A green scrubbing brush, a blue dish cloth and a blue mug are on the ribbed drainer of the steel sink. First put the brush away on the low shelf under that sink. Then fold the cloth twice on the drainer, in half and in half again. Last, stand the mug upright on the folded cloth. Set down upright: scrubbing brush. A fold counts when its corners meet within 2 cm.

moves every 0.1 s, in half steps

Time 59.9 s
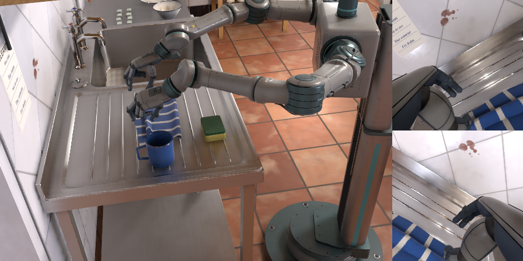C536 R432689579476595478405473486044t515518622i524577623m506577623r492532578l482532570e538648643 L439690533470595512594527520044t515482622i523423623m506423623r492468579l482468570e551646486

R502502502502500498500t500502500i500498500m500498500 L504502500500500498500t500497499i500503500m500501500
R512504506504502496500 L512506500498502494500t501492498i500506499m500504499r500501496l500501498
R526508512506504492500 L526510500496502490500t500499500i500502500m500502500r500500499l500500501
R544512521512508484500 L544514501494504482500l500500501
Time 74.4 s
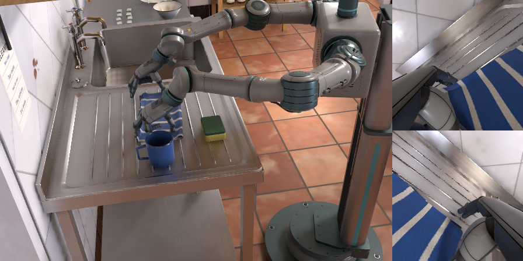C536 R436703591498600497401498489093t515491622i524604619m506605623r491532578l481532570e538652637 L447704533495600507599504515093t515510622i524397619m506395623r492468578l482468570e548645488

R490506498
R490506500t500501501 Lt501499500
R488506498
hold
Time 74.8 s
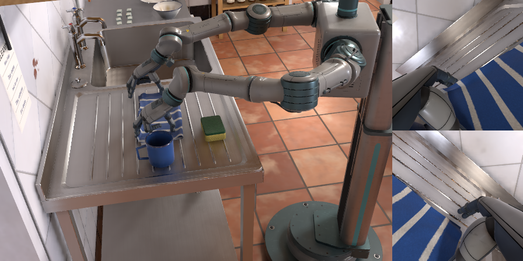C536 R434703591498600497401498489093t515489622i524604619m506605623r491532578l481532570e539655632 L447704533495600507599504515093t515509622i524397619m506395623r492468578l482468570e548645488

Rt500503501
hold
Rt501504501
R496504500 Lt500499500
hold
Rt501509500i500495502m500494500 Lt500492501i500505502m500506500
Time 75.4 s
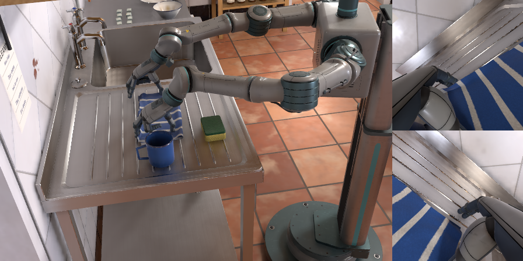C536 R434703591498600497401498489093t515489622i524604619m506605623r491532578l481532570e539655631 L447704533495600507599504515093t516509622i524397619m506395623r492468578l482468570e548645488

R496496500500500504500t500513500i500489503m500488500 L498498500t500486500i500511503m500512500
R500486500500500506500t500512500i500489503m500489500 L496488500498500502500i500511503
R506472502498500512500t500512500i500490502m500489500 L494470500498500504500t499489500i500510502m500511500
R514456502498500518500t500512500i500491501m500489500 L494454500t499489500i500510501m500511500
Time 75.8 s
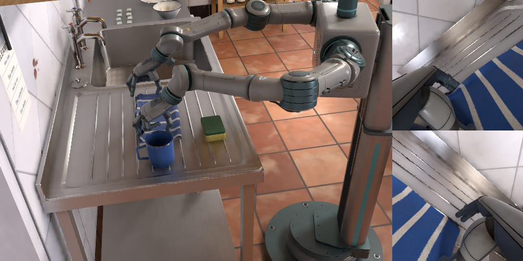C536 R434700591493600497401493489074t515503622i524592622m506592623r491532578l481532570e538650639 L446701532494600506599505515073t515496622i524408622m506408623r492468578l482468570e548645488

R520450504498498522500t500511500i500484501m500489500 L494448506500506504500t500490500i500514501m500512500
R522454502500492522500t500508500i500486500m500488500 L492454514500512502500i500513500m500512500
R520468500502486522500t500505500i500488500m500488500 L488468522500518500500t500495500i500511500m500512500
R518482500504482522500t500505500i500490500m500487500 L487480532498526498500t500495500i500509500m500513500
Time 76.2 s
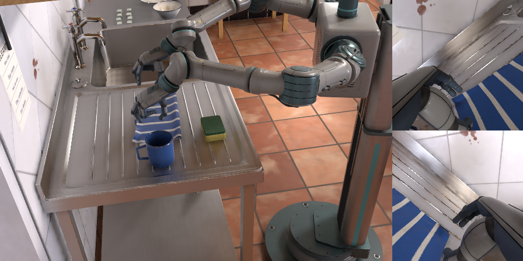C536 R438690592477597496404476484047t515514622i524575623m506577623r491532578l481532570e540640653 L444691535494600506600506507047t515485622i524424623m506423623r492468578l482468570e548642490

R518492502504476524500t500505500i500495500m500494500 L489488542498532496500t500495500m500506500
R520496502504474524500t500507500i500496500m500495500 L491492546498536496500t500493500i500505500m500505500
R520498502504474524500t500508500i500498500 L489494546500536496500t500492500
R518500502504472524500t500499500i500498500l501500500 L489496546500536496500t500502500i500503500e470510526
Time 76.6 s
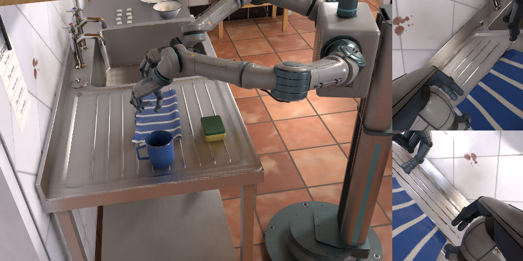C536 R442688592460591494415460466032t515522622i524569623m506569623r491532578l481532570e543637664 L442689545498600506598503481032t515478622i524431623m506431623r492468578l482468570e543641494

R518500502502470524500t500506498i500495499m500495498r500499498l501500499 L489496546498538496500t501490497i499507498m500507497r500501498l501500499
R518500504500472524500t500504500i500499500m500500499r500500499l501500500 L491496546496536496500t500496500i500500499m500500499r500501500l500500501
R518500504500472522500t500507499i500498500m500498499 L491494548498536496500t500492498i500502499m500503499r500501499l501500500
R516500506500470522500t501511497i499496499m500496499r500499496l501500497 L491496546498536498500t501489497i500504500m500505499r500501496l501500497
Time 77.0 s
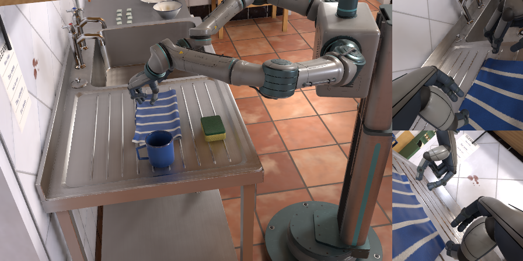C536 R445688592446583485432447449025t515527622i524566623m506567622r492531578l482532570e545642675 L440688555503600504589499455023t516472621i523434622m506434622r492469578l482468570e536643502

R514498504500470516500t499500500i500502500m500501501r499500500l500500501 L491496544496534500500t501486495i499508499m500507498r500501496l502501496
R512500504502472508500t499497501r500500501 L491498540496530500500t501491497i499505499m500504498r500501496l502501496
R510498500508472500500t499495502 L493496536496528502500t499509504i501493501m500493502r499499503l500499502
R506498498512472494500 L495496532496526504500r499499503l500499503
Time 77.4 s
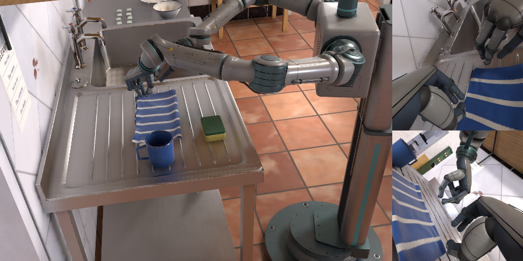C536 R448688592445580475449444434025t515528622i524568623m506567623r491531578l482532570e547642679 L438687564504600500576498435009t516462618i523439622m506439620r492470575l483469566e531644510

R504494498514472492500 L494498530496524506500
R504492502516474490500 L494496530496524506500l500499502
R504492504518476490500 L495496532496522506500l500499502
R504494504518476492500 L495498532496522508500
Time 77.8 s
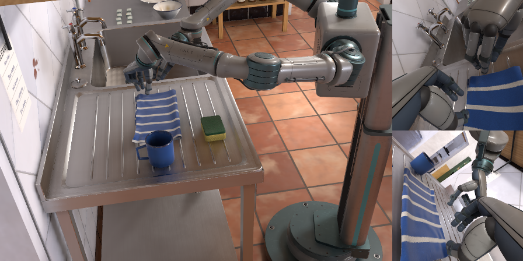C536 R449686593455586475460456420026t515527622i524568623m506568623r492531578l482532571e548627666 L436686571499600497563498422025t515472622i524432623m506432623r491469578l482468569e528644516

R504496502520474494500e497478446 L494498530496524508500
R504496500520474494500 L497496532498524506500l500500501
R506496500520474494500 L495496532498522506500
R506496502520476496500 L494498530498522508500
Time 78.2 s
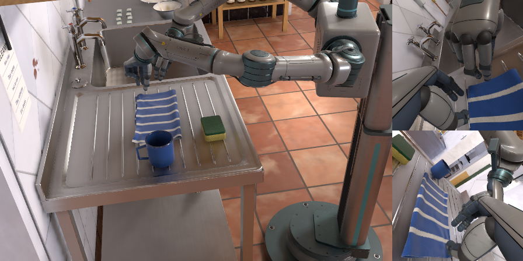C536 R450686593464591480475470408026t515527622i524568623m506568623r492531578l482532571e547624656 L435686577493600495549499413026t515473622i524432623m506432623r491469578l482468570e525646522

R506496502520476498500 L495498532498524508500
R506498500520474498500 L496496530498524508500
R506498500518474500500 L496498530498522508500
R506500500518476502500 L494498530500522508500
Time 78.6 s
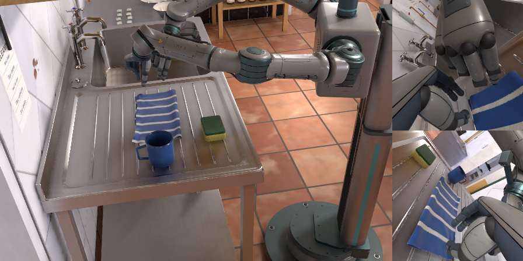C536 R452685594468594487494484402026t515527622i524568623m506568623r492531578l482532571e545626650 L434685584486599496532501405026t515473622i524432623m506432623r491469578l482468570e523647529

R506502502518478502500 L494504528500522506500
R506510500516480502500 L496508526500520506500
R504518500510486502500 L496518518500514504500
R502522500506492502500 L496522510500508502500
